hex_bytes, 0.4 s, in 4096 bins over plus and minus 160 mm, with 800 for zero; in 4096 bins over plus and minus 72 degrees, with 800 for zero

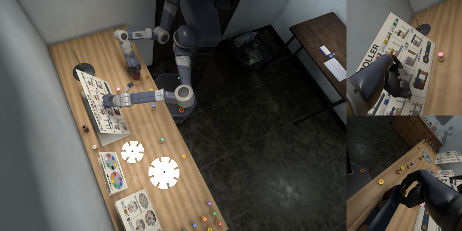R -94 1255 802, 0 100 0, 61 0 -79, 27, tips 15 26 124, 23 67 125, 6 68 125, -9 40 66, -21 39 60. L -209 1219 514, 1 100 2, 93 0 -37, 28, tips 16 -17 107, 16 -77 108, 6 -43 74, -10 -40 66, -21 -39 59. Base. Camera 1393, 12 93 35, 99 -13 0

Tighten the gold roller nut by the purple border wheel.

7FB7FD8007FF7F7849F568028258008077DF8028007D9802800800800800800800800800800800800800B43800800800800800800800800800800800800800800800800800800
